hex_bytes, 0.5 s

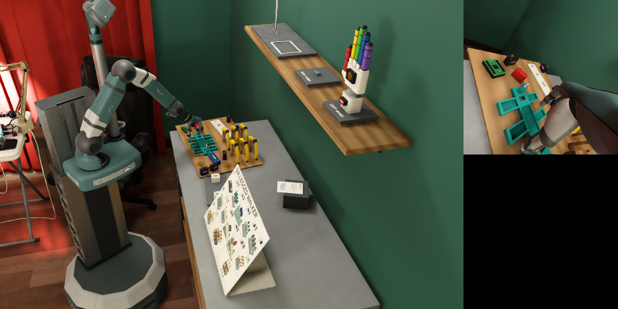R -189 1174 1837, 8 100 -3, 68 -3 73, 52, tips 15 0 125, 15 90 126, 6 44 74. Base. Camera 1258, 0 58 81, 100 0 0

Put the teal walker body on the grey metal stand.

7468F08D27F861E5AB7578007CC7F58008667FB800801811800800800
